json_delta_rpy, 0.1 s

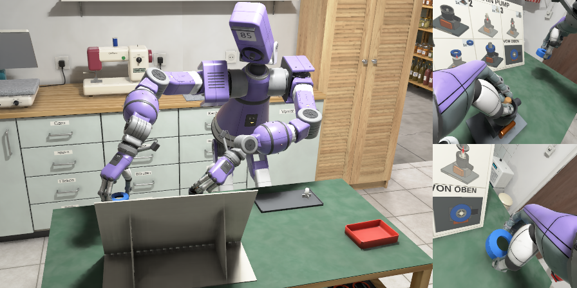R 601 -587 958, 0 0 -100, 62 -78 0, 52, tips 16 13 125, 24 81 125, 6 79 125, -10 43 56. L 510 -322 926, -25 -68 -69, -94 34 0, 10, tips 15 -33 125, 24 -57 127, 7 -59 126, -10 -40 66. Base. Camera 1861 -552 1650, -90 20 -38, 20 98 2

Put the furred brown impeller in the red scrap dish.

{"right": {"grip": 0.38}, "left": {"position": {"x": -0.1, "y": 0.2, "z": 5.5}, "grip": 0.00, "thumb": {"thumb_x": 0.0, "thumb_y": -0.3, "thumb_z": -1.3}, "index": {"index_x": -0.7, "index_y": 3.8, "index_z": -1.2}, "middle": {"middle_x": 0.1, "middle_y": -1.4, "middle_z": -0.9}}}
